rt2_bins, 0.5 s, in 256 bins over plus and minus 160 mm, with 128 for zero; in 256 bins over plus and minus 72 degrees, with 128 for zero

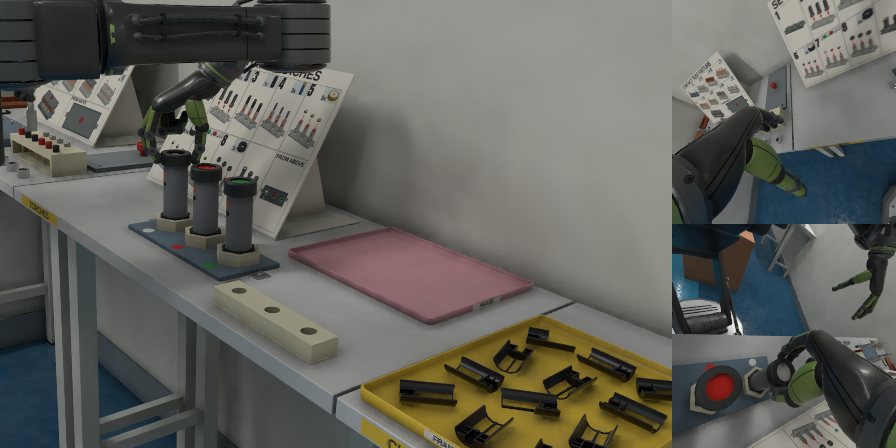R 449 -109 128, 0 0 -100, -51 86 0, 44, tips 14 18 125, 24 75 126, 6 78 126, -10 40 66, -21 39 59. L 390 217 181, 0 -1 -100, -100 0 0, 96, tips 15 12 123, 21 -106 124, 4 -106 125, -13 -107 122, -28 -104 102. Base. Camera -523 -882 422, 85 42 -31, 46 -88 7

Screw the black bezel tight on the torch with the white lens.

0 128 127 128 127 128 44 189 130 141 125 127 120 127 127 119 126 128 128 124 128 129 124 128 127 128 128 128 128 0 128 128 128 128 128 128 128 128 128 128 128 128 128 128 128 128 128 128
